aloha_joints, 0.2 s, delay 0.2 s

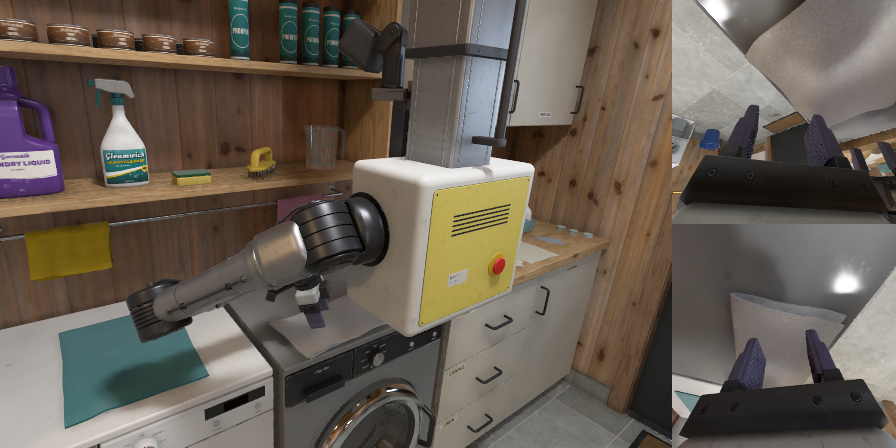R joints 94 40 -125 129 -116 61 -21, 376 -158 104, 9 6 -99, -89 -44 -11, 50. L joints 51 41 -81 137 60 -80 138, 288 78 107, -7 -31 -95, 74 -66 16, 57. Torso joints 421. Base. Camera -469 577 653, 77 -55 -31, -57 -82 4
[0.884, 0.714, -1.417, 2.384, 1.054, -1.401, 2.404, 0.60, 1.634, 0.700, -2.175, 2.251, -2.021, 1.058, -0.367, 0.54, 0.421, 0.000, 0.000, 0.000]

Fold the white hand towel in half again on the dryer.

[0.999, 0.467, -1.526, 2.264, 1.094, -1.556, 2.272, 0.60, 1.684, 0.668, -2.204, 2.074, -1.849, 0.929, -0.988, 0.51, 0.420, 0.000, 0.000, 0.000]
